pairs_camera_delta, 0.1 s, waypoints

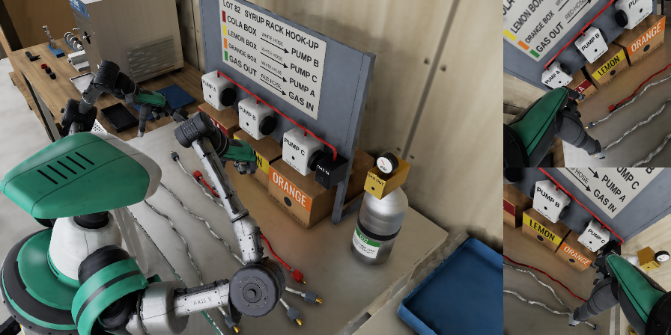R -38 19 965, 1 74 67, 81 -40 43, 72, tips 15 -12 123, 15 106 124, 6 44 75, -10 40 67, -21 39 60. L -277 -123 1166, 1 74 67, -81 40 -43, 72, tips 15 12 123, 15 -106 124, 6 -44 75, -10 -40 66, -21 -39 60. Base. Camera 944, -1 -74 -67

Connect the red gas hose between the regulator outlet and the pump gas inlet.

R: position x=-1 y=+0 z=-1 rotation rx=+0.0 ry=+0.1 rz=-0.1 grip=-1 thumb thumb_x=+0 thumb_y=+0 thumb_z=+0 index index_x=+0 index_y=+0 index_z=+0 middle middle_x=+0 middle_y=-1 middle_z=+0 ring ring_x=+0 ring_y=-1 ring_z=+0 little little_x=+0 little_y=+0 little_z=+0 | L: position x=-1 y=+0 z=+0 rotation rx=+0.0 ry=+0.1 rz=-0.1 grip=-1 thumb thumb_x=+0 thumb_y=+0 thumb_z=+0 index index_x=+0 index_y=+0 index_z=+0 middle middle_x=+0 middle_y=+1 middle_z=+0 ring ring_x=+0 ring_y=+0 ring_z=+0 little little_x=+0 little_y=+0 little_z=+1 | base forward=+14 left=-7 turn_left=+0.9
